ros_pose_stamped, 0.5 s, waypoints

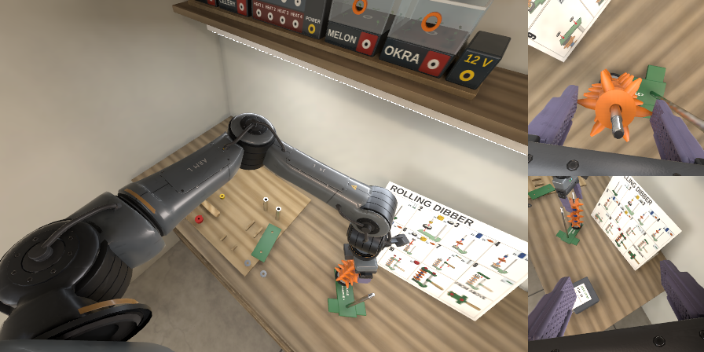R 542 -398 553, 30 66 -69, 94 -10 32, 94. L 537 75 178, 21 -16 -97, -60 -80 0, 81. Base. Camera 200 63 839, 32 52 -79, 85 -53 0
right_pose: {position: {x: 0.5421, y: -0.3979, z: 0.5530}, orientation: {x: -0.641, y: -0.658, z: -0.372, w: 0.134}}
right_gripper: {position: 0.0940}
left_pose: {position: {x: 0.5371, y: 0.0749, z: 0.1776}, orientation: {x: 0.940, y: -0.316, z: 0.125, w: 0.041}}
left_gripper: {position: 0.0809}
base: {forward: 0.0000, left: 0.0000, turn_left: 0.000}

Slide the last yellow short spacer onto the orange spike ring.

right_pose: {position: {x: 0.5421, y: -0.3979, z: 0.5531}, orientation: {x: -0.641, y: -0.658, z: -0.372, w: 0.134}}
left_pose: {position: {x: 0.5303, y: 0.0812, z: 0.1897}, orientation: {x: 0.940, y: -0.316, z: 0.125, w: 0.041}}
left_gripper: {position: 0.0940}
base: {forward: 0.0000, left: -0.0001, turn_left: 0.000}
